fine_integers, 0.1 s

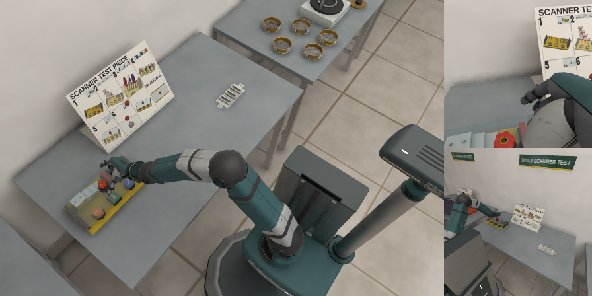R 242 -642 143, 60 -35 -72, -49 -87 1, 72, tips 15 -12 123, 16 106 124, 6 43 74. Base. Camera 479 13 1301, -45 -29 -85, -61 79 5
24217,-64209,14276,26530,-6963,10637,7156,1509,-1213,12302,1571,10562,12354,597,4324,7411,0,0,0

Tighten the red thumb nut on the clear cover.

23617,-63117,15422,26898,-6974,10220,7153,1527,-1178,12298,1577,10569,12352,570,4317,7353,-1,0,-1
